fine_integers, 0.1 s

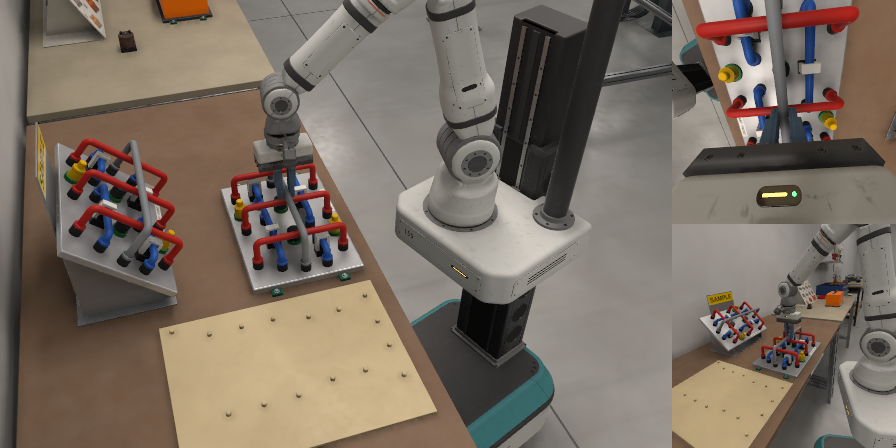R 398 -188 100, 0 1 -100, 94 -35 0, 13. Base. Camera 1025 783 978, -47 -60 -64, -79 62 0
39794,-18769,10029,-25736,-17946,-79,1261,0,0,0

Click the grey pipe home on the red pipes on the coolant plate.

39822,-18838,10308,-25735,-17942,-54,49,-9,-2,1
